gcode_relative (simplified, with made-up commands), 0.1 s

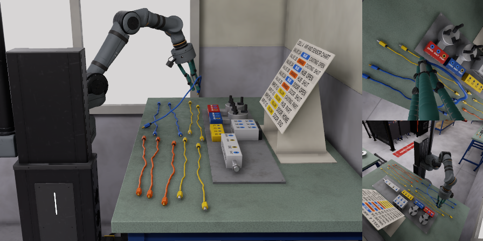R 484 -502 986, 11 -34 -93, -19 -93 32, 18. Base. Camera -1540 -414 1444, 96 -1 -29, -1 -100 -1

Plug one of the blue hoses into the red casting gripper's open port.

G91 G1 X-4.0 Y-10.7 Z-3.9 A-1.9 B2.4 C2.2 S0.0
